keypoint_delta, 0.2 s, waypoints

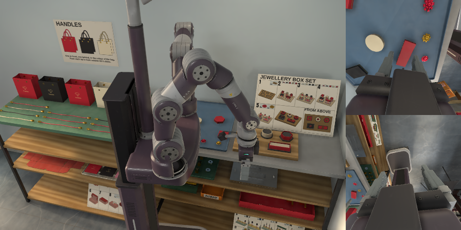R 219 871 893, 0 100 0, -15 0 -99, 94. L 22 1038 1460, 1 100 -1, -57 0 -82, 51. Base. Camera 1122, -3 57 82, 100 6 0

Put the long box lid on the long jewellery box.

R500500500 L480509503492501507505501497 B500500500
